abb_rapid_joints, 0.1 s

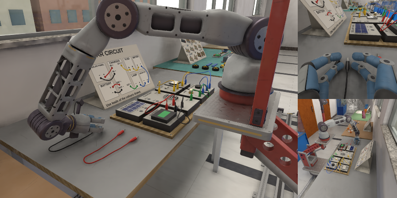R joints -44 76 72 -46 85 -115, 733 228 34, 11 -90 -43, -99 -12 1, 22, tips 18 -20 131, 18 18 128, -18 18 146, -18 -17 147. Torso joints 496. Base. Camera 131 768 451, 50 -78 -37, -84 -54 -1
MoveAbsJ [-44.0,75.9,72.4,-46.3,85.5,-115.3], vmax, fine, tool0;
g_MoveTo 21.9;
Set_thumb [18.4,-19.6,130.5];
Set_index [18.4,18.3,128.1];
Set_middle [-18.4,17.6,146.5];
Set_ring [-18.4,-17.3,146.8];
Set_torso [495.8];
Set_base [0.0,0.0,0.0];

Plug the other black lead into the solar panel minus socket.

MoveAbsJ [-44.0,76.6,71.6,-46.2,85.9,-115.7], vmax, fine, tool0;
g_MoveTo 22.1;
Set_thumb [18.4,-20.5,130.3];
Set_index [18.4,17.4,127.9];
Set_middle [-18.4,18.0,146.6];
Set_ring [-18.4,-17.6,146.9];
